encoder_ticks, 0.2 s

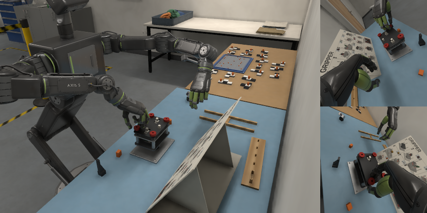R joints 111 49 -115 119 78 -43 34, 452 -113 139, 0 -1 -100, 73 68 -1, 29, tips 15 24 125, 24 69 125, 7 69 125, -10 40 66, -21 39 59. L joints 92 25 -89 50 123 -74 -63, 609 121 162, 1 0 -100, -10 99 0, 29, tips 15 -25 124, 23 -69 125, 7 -70 126, -10 -40 66, -22 -39 60. Torso joints 376. Base. Camera 930 -748 673, -43 75 -50, 87 49 -2
3310,2602,740,3400,2932,1555,2432,29,15,24,125,24,69,125,7,69,125,-10,40,66,-21,39,59,3097,2330,1032,2619,3446,1211,1330,29,15,-25,124,23,-69,125,7,-70,126,-10,-40,66,-22,-39,60,376,0,0,2048

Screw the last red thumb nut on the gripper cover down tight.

3278,2614,769,3334,3145,1584,2067,30,15,25,125,23,69,125,7,69,125,-10,41,65,-21,39,59,3097,2330,1032,2618,3446,1211,1330,29,15,-25,124,23,-69,125,7,-70,126,-10,-40,65,-21,-39,59,376,0,0,2048
